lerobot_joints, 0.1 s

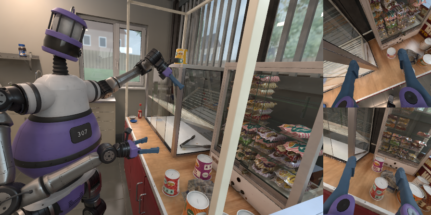R joints 30 13 -55 103 -154 21 7, 489 124 1060, 52 85 -6, 85 -52 0, 100. L joints 140 54 -112 110 74 -95 -100, 520 363 1342, 61 44 -66, 56 -83 -4, 100. Torso joints 328. Camera 803 -479 1427, -40 88 -25, 90 43 8
{"right_j1.pos": 29.9, "right_j2.pos": 13.2, "right_j3.pos": -55.4, "right_j4.pos": 103.2, "right_j5.pos": -153.5, "right_j6.pos": 21.4, "right_j7.pos": 6.7, "right_grip.pos": 100, "left_j1.pos": 139.8, "left_j2.pos": 53.5, "left_j3.pos": -112.0, "left_j4.pos": 110.0, "left_j5.pos": 74.4, "left_j6.pos": -95.2, "left_j7.pos": -100.1, "left_grip.pos": 100, "t1.pos": 327.5}

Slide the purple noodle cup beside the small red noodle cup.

{"right_j1.pos": 24.4, "right_j2.pos": 13.4, "right_j3.pos": -52.9, "right_j4.pos": 99.4, "right_j5.pos": -146.5, "right_j6.pos": 16.6, "right_j7.pos": -5.6, "right_grip.pos": 100, "left_j1.pos": 134.7, "left_j2.pos": 54.0, "left_j3.pos": -113.8, "left_j4.pos": 111.0, "left_j5.pos": 71.2, "left_j6.pos": -89.0, "left_j7.pos": -98.8, "left_grip.pos": 100, "t1.pos": 327.4}
